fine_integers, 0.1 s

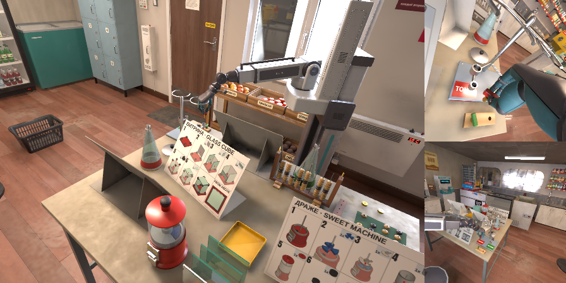R 653 250 154, -2 -1 -100, 81 59 -2, 7, tips 16 36 121, 22 58 122, 4 58 123, -12 53 120, -28 55 107. Base. Camera 451 1617 845, 8 -83 -55, -99 -15 7
65285,25037,15369,-14250,-27868,223,660,1563,3632,12117,2166,5802,12188,391,5781,12307,-1238,5300,11970,-2769,5463,10714,0,0,0

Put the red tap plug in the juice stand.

64918,26259,15536,-11765,-29003,74,0,1623,5583,11267,1994,4540,11751,436,4934,11946,-1241,5341,11892,-2761,5452,10744,6,-5,-4
